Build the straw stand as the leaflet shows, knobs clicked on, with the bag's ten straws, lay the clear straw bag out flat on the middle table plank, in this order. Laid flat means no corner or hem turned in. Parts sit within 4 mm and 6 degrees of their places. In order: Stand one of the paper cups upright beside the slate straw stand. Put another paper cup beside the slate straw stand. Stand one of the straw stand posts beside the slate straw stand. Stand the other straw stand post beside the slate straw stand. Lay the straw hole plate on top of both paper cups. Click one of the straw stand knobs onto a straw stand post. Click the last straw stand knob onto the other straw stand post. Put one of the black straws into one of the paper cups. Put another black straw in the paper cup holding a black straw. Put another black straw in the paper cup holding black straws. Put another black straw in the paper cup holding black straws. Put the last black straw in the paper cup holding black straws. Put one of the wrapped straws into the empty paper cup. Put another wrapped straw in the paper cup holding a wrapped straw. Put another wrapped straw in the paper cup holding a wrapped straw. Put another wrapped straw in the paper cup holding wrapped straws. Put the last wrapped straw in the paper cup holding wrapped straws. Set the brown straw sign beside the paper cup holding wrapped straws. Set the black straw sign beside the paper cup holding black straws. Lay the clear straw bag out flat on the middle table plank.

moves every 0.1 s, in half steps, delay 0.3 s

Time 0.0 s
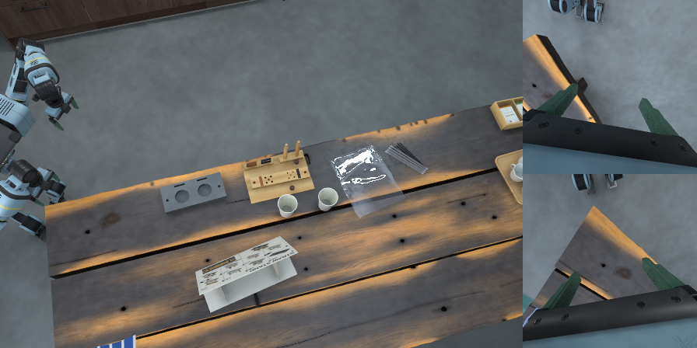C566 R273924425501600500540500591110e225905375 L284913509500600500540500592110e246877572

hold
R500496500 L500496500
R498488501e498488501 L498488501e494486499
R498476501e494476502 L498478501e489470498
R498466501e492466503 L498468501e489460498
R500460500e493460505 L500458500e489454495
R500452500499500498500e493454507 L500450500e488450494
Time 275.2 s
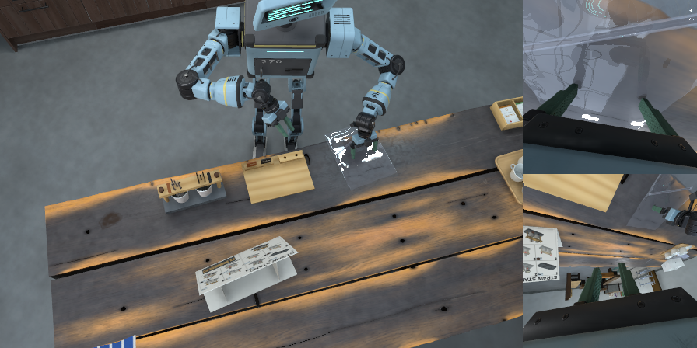C566 R531895478555571456563500578032e426868519 L627990496513592464594500534110e657924582

R538488512499488498500e527490493
R520494508499494498500
R510498503
R506498501
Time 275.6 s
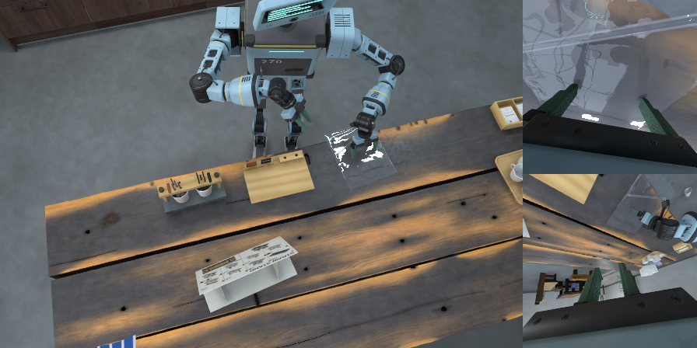C566 R549890484562571467547500588032e440866514 L627990496513592464594500534110e657924582

hold
hold
L500488503
L498470501503500500490
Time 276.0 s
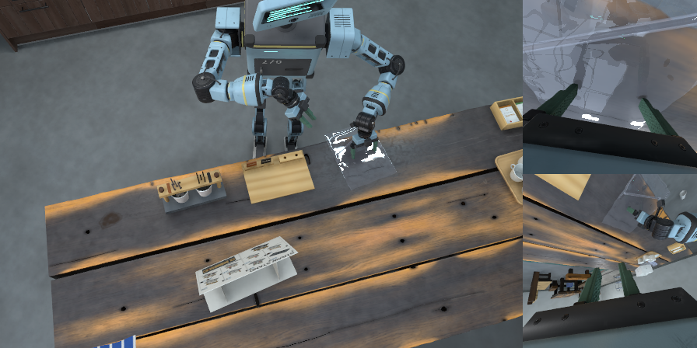C566 R552889485563571468544500590032e442865513 L627990496513592464594500534110e657924582

L497458502502500499460
L493458507499504496460
R500500500 L492466513501510487460
L492476516503518480470
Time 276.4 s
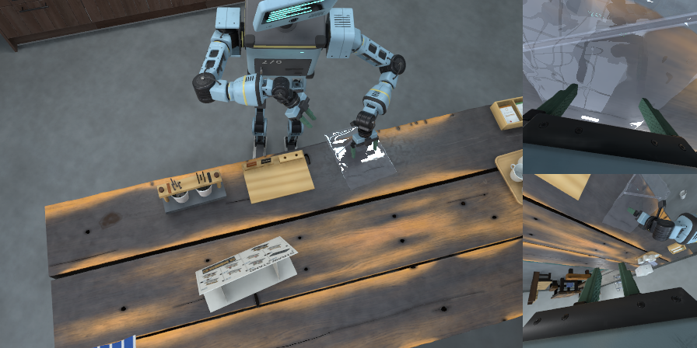C566 R552889485563571468545500590032e442865513 L627988496513593465594500534110e658923582

L490480520504522475500
L487482527503524473500
L484484529503524473500
L484486529505524472500
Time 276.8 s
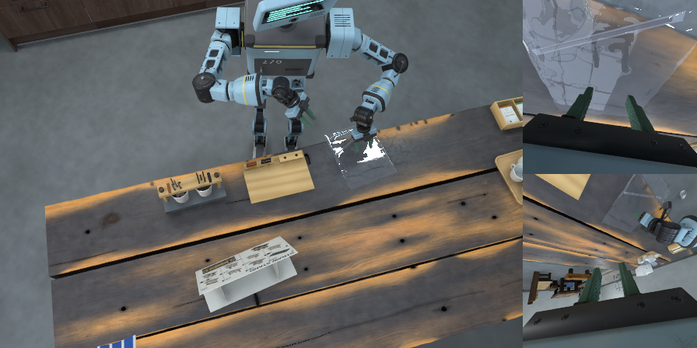C566 R552889485563571468545500590032e442865513 L625979499518592464596492527051e660919581

L483486527505524472500
L483486527503524473500
L483488527503524473500
L483492527505526472500
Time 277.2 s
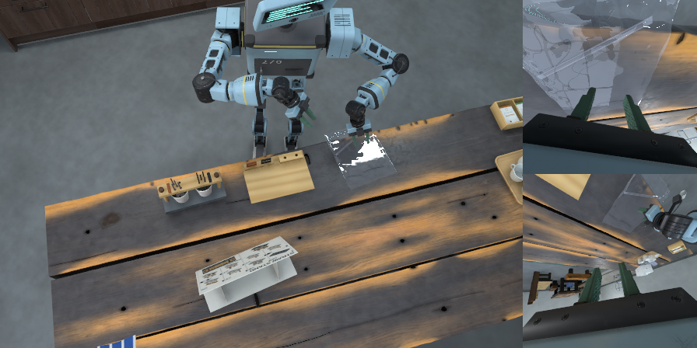C566 R552889485563571468545500589032e442865513 L623976504528588462596474511050e660919580

L483494527505526472500
L483496527502524472500
L482498530502524472500
L482500530505524472500
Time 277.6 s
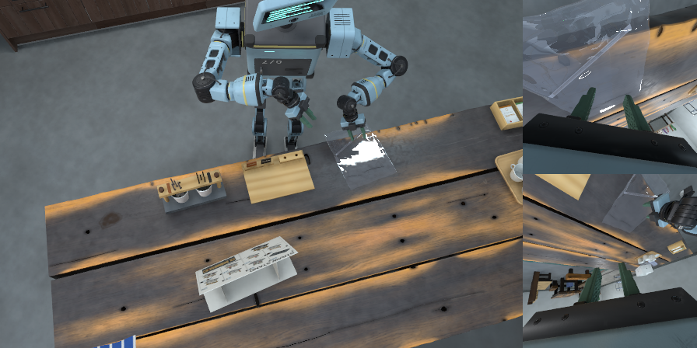C566 R552889485563571468545500589032e442865513 L619973511540582458588453491050e659921580

L483504532505524472500
L483506532503524473500
L481508536503524473500
L481508538502524472500
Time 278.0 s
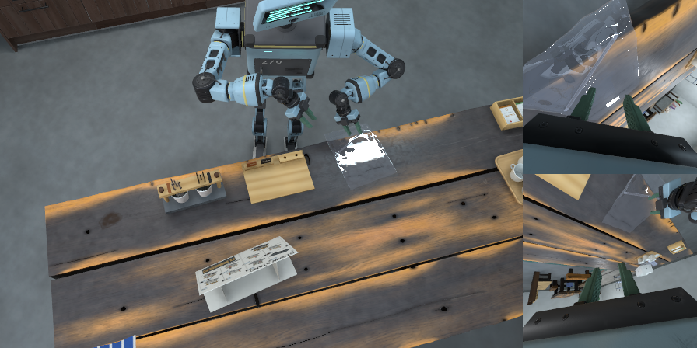C566 R552889485563571468545500590032e442865513 L615972516547574452575438477050e657924580

L482510540502524472500
L482510540505526472500e492510506
L484512539505526472500e493510507
L487512537503524473500e492514520
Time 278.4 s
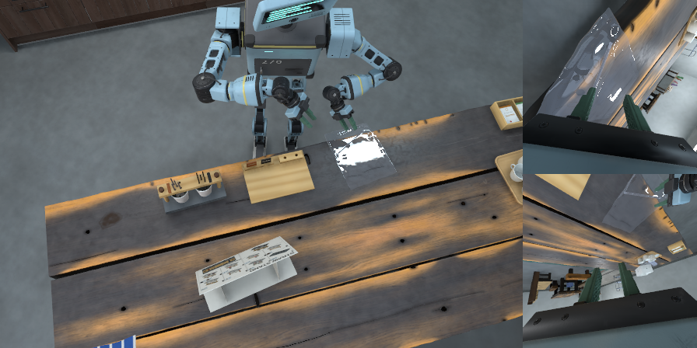C566 R552889485563571468545500590032e442865513 L611974524552564444552424462050e654928582

L491516531502518479500e491516531
L496518525501512484500e491512536
L499532526501508492500e490512544
L501546529e487514551
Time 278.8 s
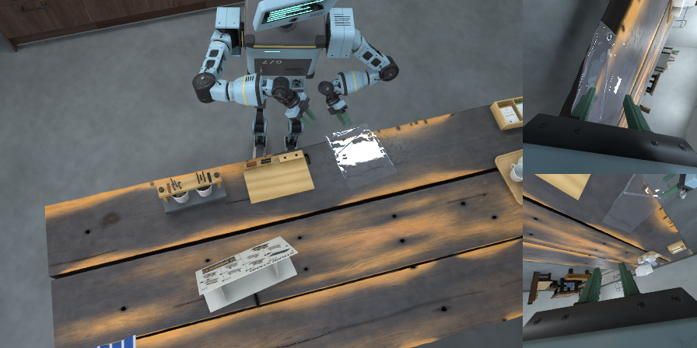C566 R552889485563571468545500589032e442865513 L607976533553555435528417452050e652931585

L504550526e489510540
L505546521e492506520
L505534514
L503520508
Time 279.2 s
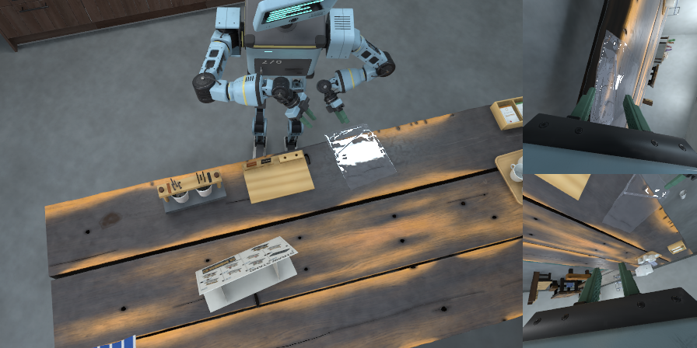C566 R552889485563571468545500589032e442865513 L607983538553551432518415450050e650934594

L502510503
L501506502
hold
hold
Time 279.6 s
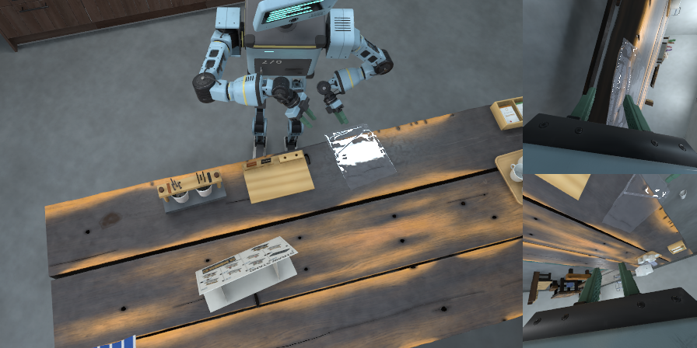C566 R552889485563571468545500589032e442865513 L608990542553551432519415450050e649935597

hold
L505502487
L510502473
L515502462
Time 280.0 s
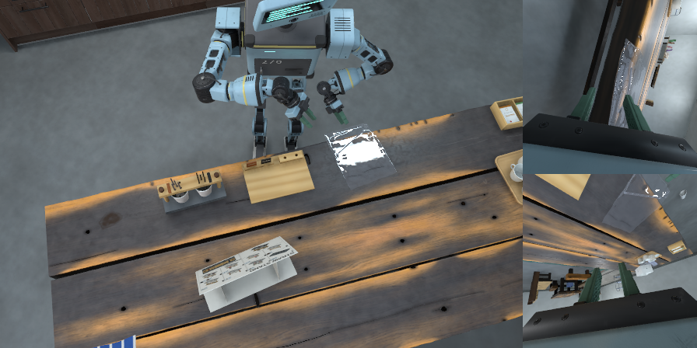C566 R552889485563571468545500589032e442865513 L608991542553551432519415450050e649935597

L514502461
L513500463
L511500470
L507500485
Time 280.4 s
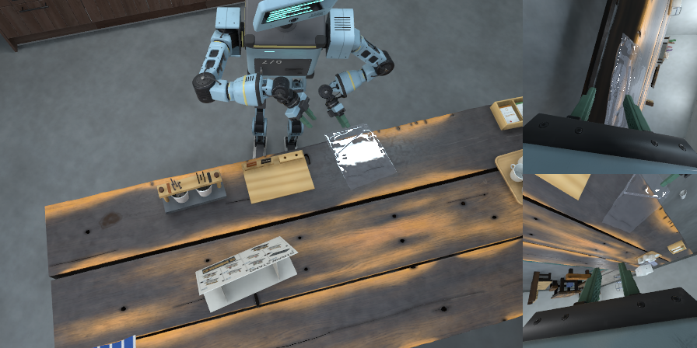C566 R552889485563571468545500589032e442865513 L610991536553551432519415450050e650934595

hold
hold
L500500500500500500460
L500500500500500500460
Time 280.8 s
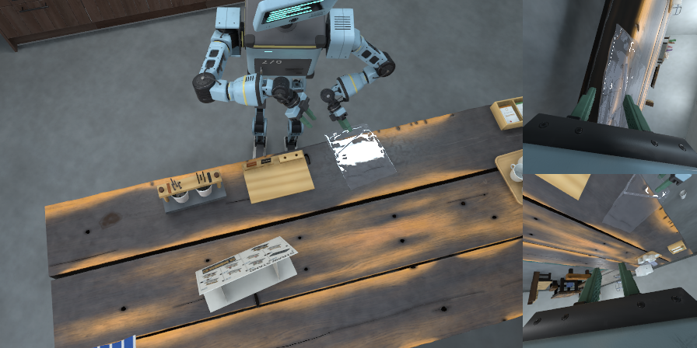C566 R552889485563571468545500589032e442865513 L612991531553551432519415450050e650933593

L500500500500500500460
L500500500500500500465
hold
hold
hold
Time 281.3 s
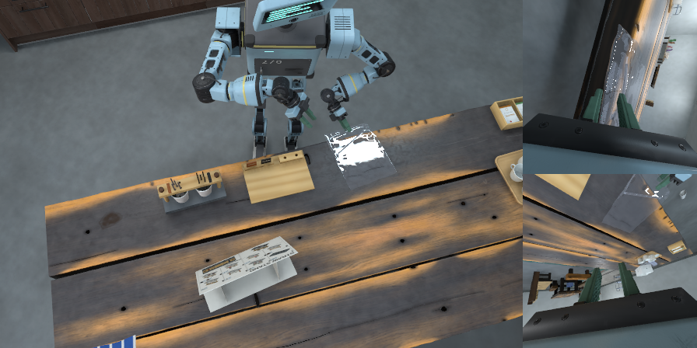C566 R552889485563571468545500589032e442865513 L612991531553551432519415450021e650933593

hold
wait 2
L502488486503500500500
L506474471506500501500
L512452455511500505500
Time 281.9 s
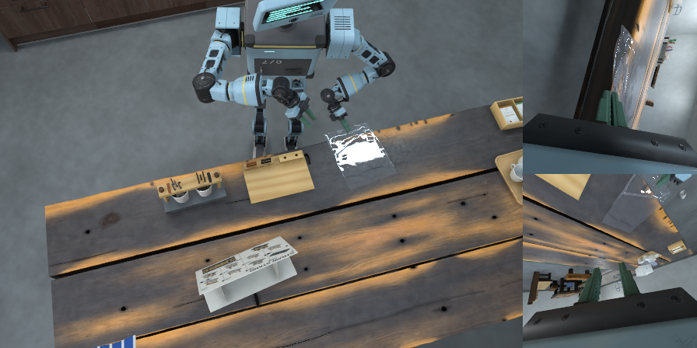C566 R552889485563571468545500589032e442865513 L612991531553551432519415450002e650933593

L515434442515502507500
L519424437516502506500e531454453
L517420438516502506500
L516418440519502506500
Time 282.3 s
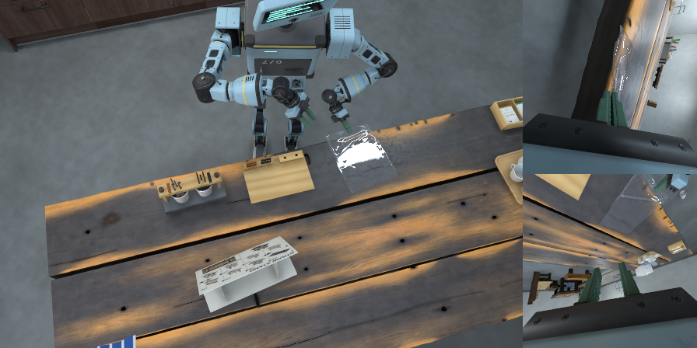C566 R552889485563571468545500589032e442865513 L613986525552555435520418447002e653931589

L514420441519502506500
L511422443517500507500
L505426445517500507500
L502432447516502506500
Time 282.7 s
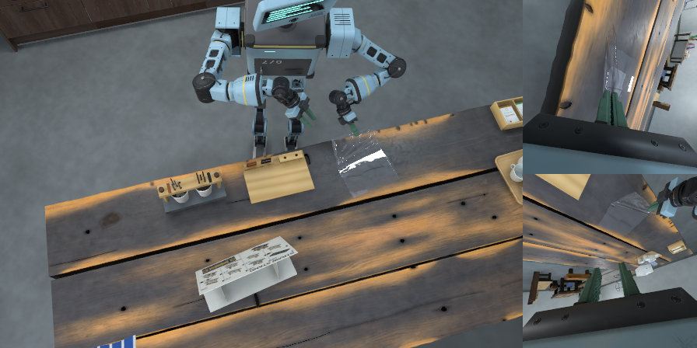C566 R552889485563571468545500589032e442865513 L617969512548565442522426436002e658921580

L502432447516502506500
L499434447516502506500
L494436447516502506500
L493436446516502506500e478482432
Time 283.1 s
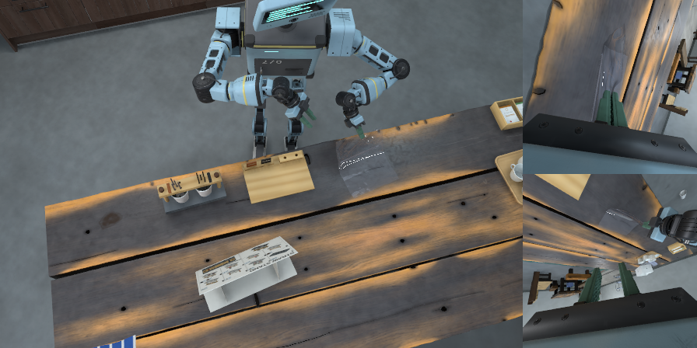C566 R552889485563571468545500589032e442865513 L619953500544574450524436427002e659917570

L494436447516502506500e487458431
L497438451515500507500e491446435
L499442454513500505500e489448444
L501442457513502505500e489446451
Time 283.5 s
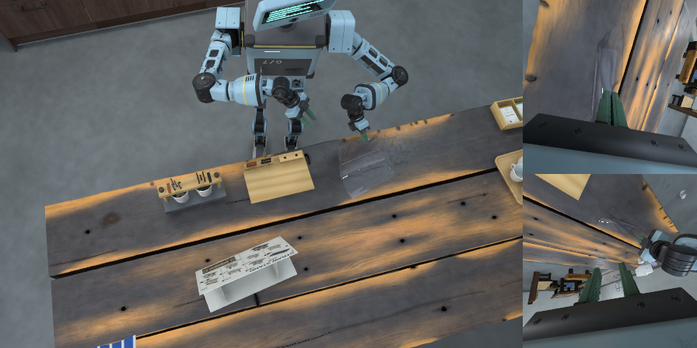C566 R552889485563571468545500589032e442865514 L618939489540582459525447419002e654915557

L503446459513502505500e491442457
L500452463511502505500e490446463
L501458467510502503500e491452470
L502472479507500503500e493466480
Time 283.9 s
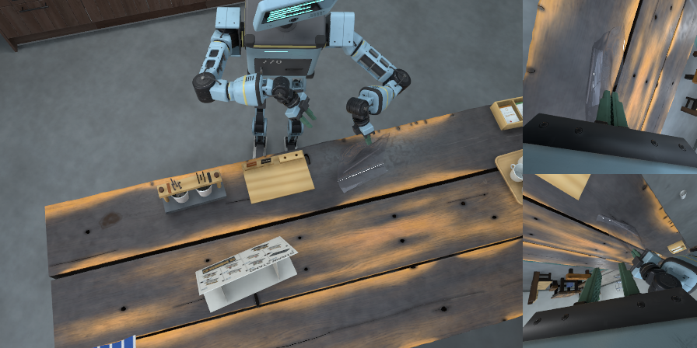C566 R552889485563571468545500589032e442865514 L618925479537587468526457413002e652904544

L502482489504500502500e496480491
L501490494e499488496
Le502488499
hold
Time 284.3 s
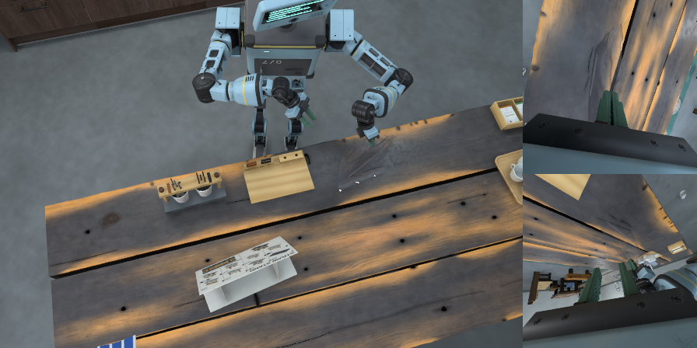C566 R552889485563571468545500589032e442865513 L618917472535590475527465410002e650894537

hold
L500500500
hold
hold
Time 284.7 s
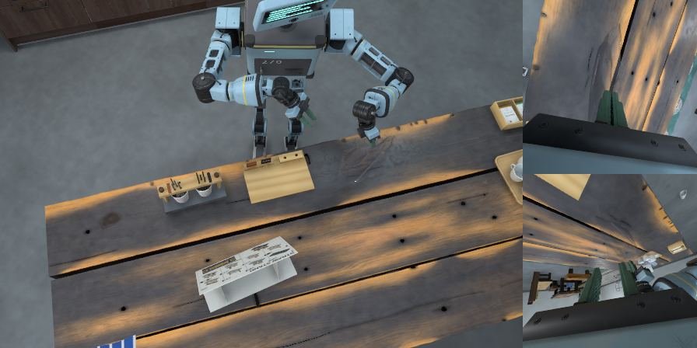C566 R552889485563571468545500589032e442865513 L618915471534591475527466410002e650892537

hold
hold
hold
hold
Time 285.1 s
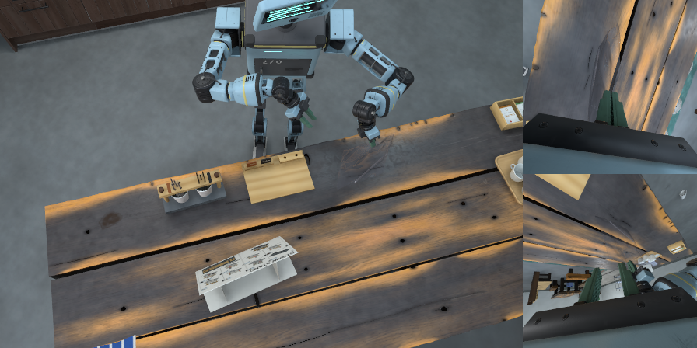C566 R552889485563571468545500589032e442865513 L618915471534591475527466410002e650892537

hold
L509492499e506486505
L520484498497500500500e517470513
L528476497494500499500e520468518
L528476497493500497500e518472519
L528472497492500499500e516478518
L530474498494500499500e514486517
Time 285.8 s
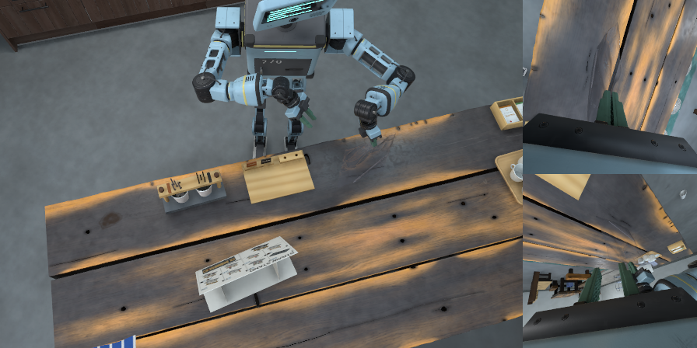C566 R552889485563571468545500590032e442865514 L620914471535590475527465410002e652888538

L529476496494500499500e512490516
L526476496493500497500
L520482498
L514492500497500500500
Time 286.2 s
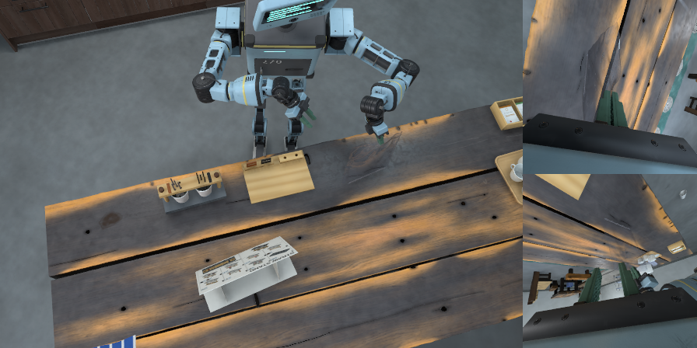C566 R552889485563571468545500589032e442865513 L626908470535589470526460412002e655884542

L509492499497500500500
hold
hold
hold
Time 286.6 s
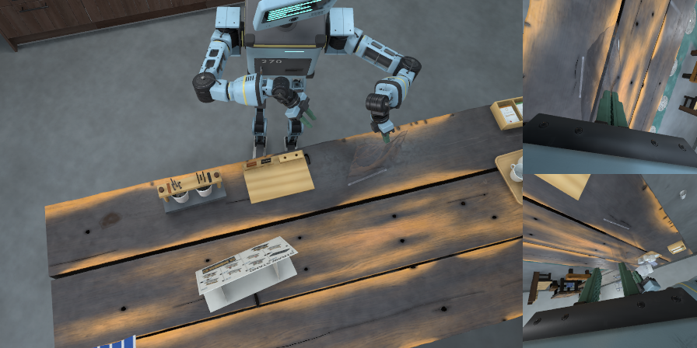C566 R552889485563571468545500589032e442865514 L631905470536587467526457414002e657882544

L500500500
hold
hold
hold
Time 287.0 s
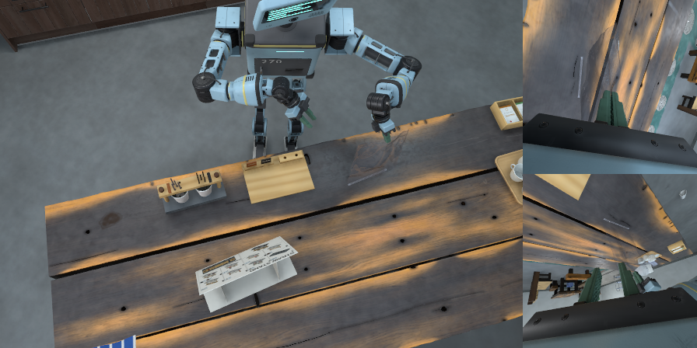C566 R552889485563571468545500589032e442865514 L631904470537587467526456414002e657882545

hold
hold
hold
hold
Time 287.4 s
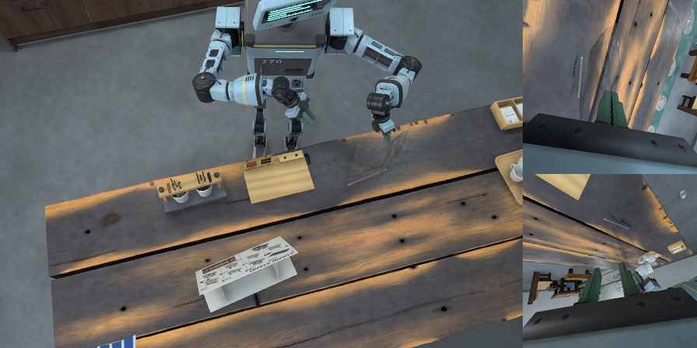C566 R552889485563571468545500589032e442865514 L631904470537587467525456414002e657882545

hold
hold
hold
hold
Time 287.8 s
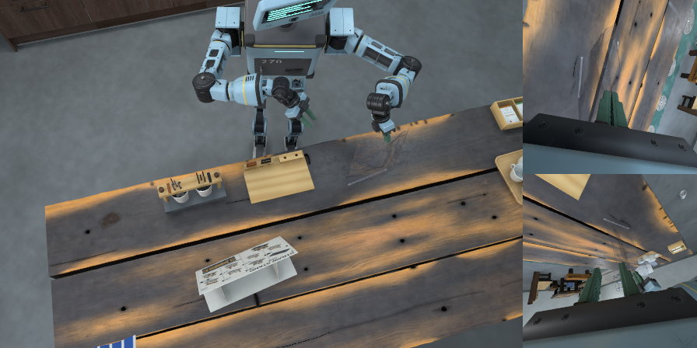C566 R552889485563571468545500589032e442865514 L631904470537587467525456414002e657882545

hold
hold
hold
hold
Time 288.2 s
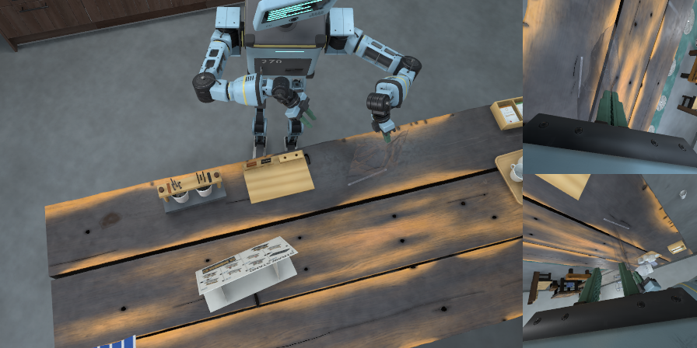C566 R552889485563571468545500589032e442865514 L631904470537587467525456414002e657882545

hold
hold
hold
hold
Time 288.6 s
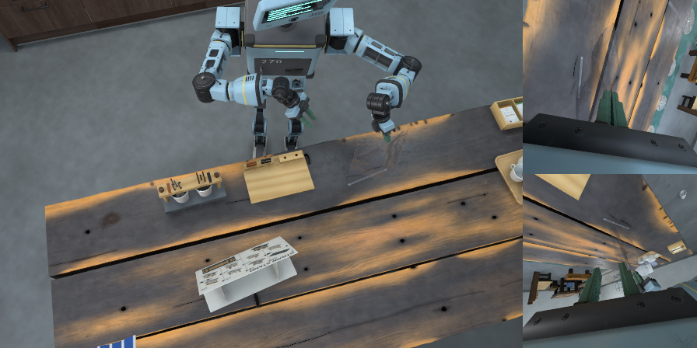C566 R552889485563571468545500589032e442865514 L631904470537587467525456414002e657882545

hold
hold
hold
hold
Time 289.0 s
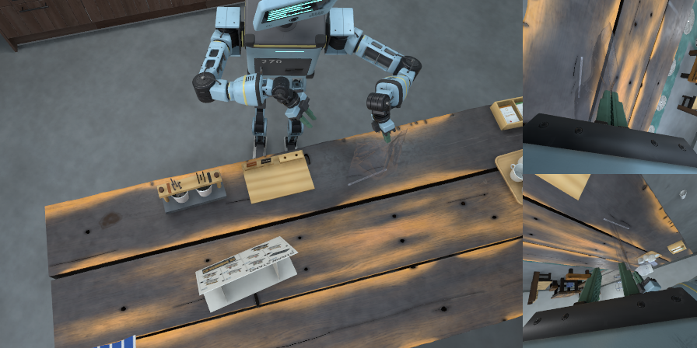C566 R552889485563571468545500589032e442865514 L631904470537587467525456414002e657882545

hold
hold
hold
hold
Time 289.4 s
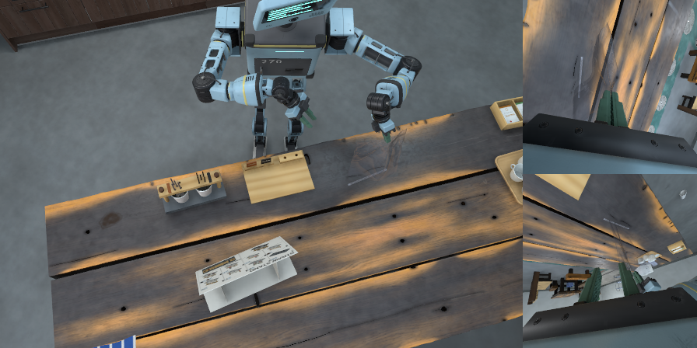C566 R552889485563571468545500589032e442865514 L631904470537587467525456414002e657882545

hold
hold
hold
hold
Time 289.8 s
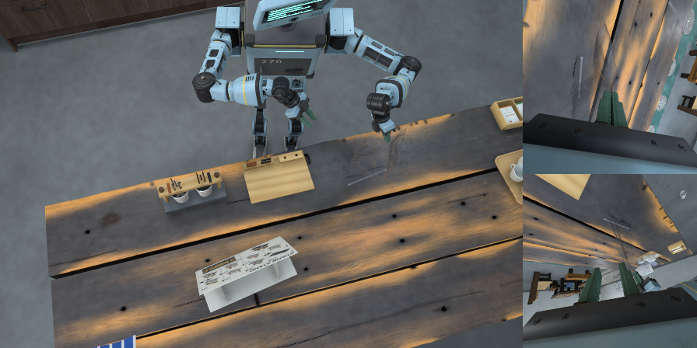C566 R552889485563571468545500589032e442865514 L631904470537587467525456414002e657882545

hold
hold
hold
hold
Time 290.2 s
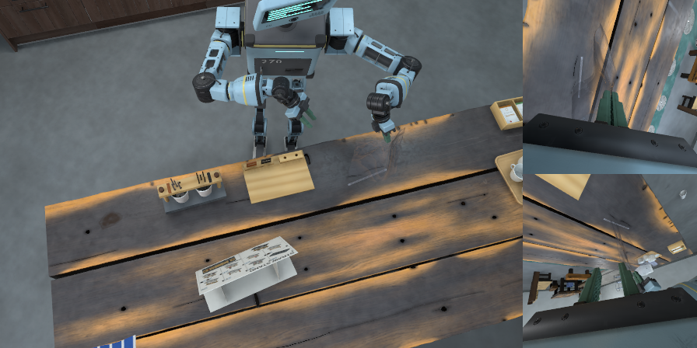C566 R552889485563571468545500589032e442865514 L631904470537587467525456414002e657882545

L520500498500498500500
L543500494500496500500
L573502489500492500500
L597502487499490498500
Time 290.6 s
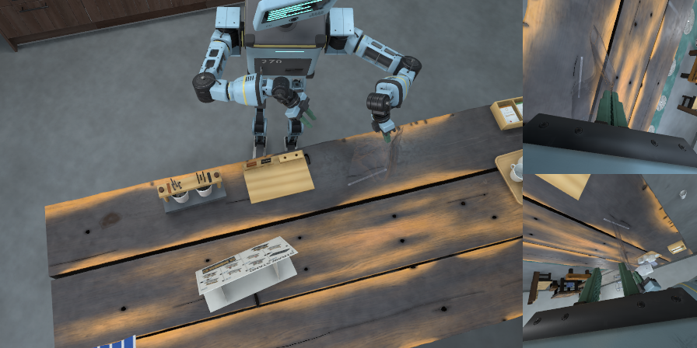C566 R552889485563571468545500589032e442865514 L631904470537587467525456414002e657882545

L607502485499488498500
L612500484499488498500
L611502487497488500500
L612504491497488500500
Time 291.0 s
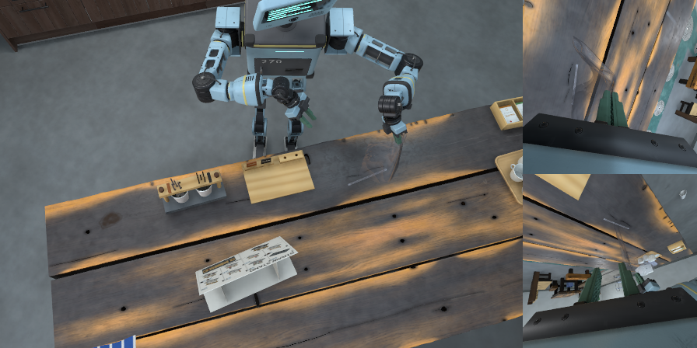C566 R552889485563571468545500589032e442865514 L646904468538587469530456415002e660882549

L609506494499490498500
L604508497499490498500
L600510502499490498500
L602510505499490498500e502492503
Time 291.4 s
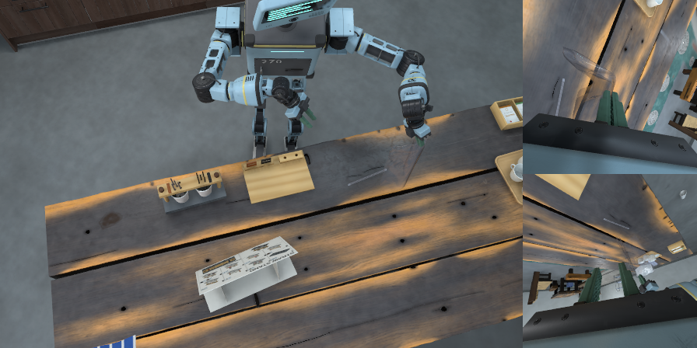C566 R552889485563571468545500589032e442865514 L669905465541587472537456418002e662882552

L601512507499490498500
L596514510497490500500
L582524522497490500500
L563534536499490498500
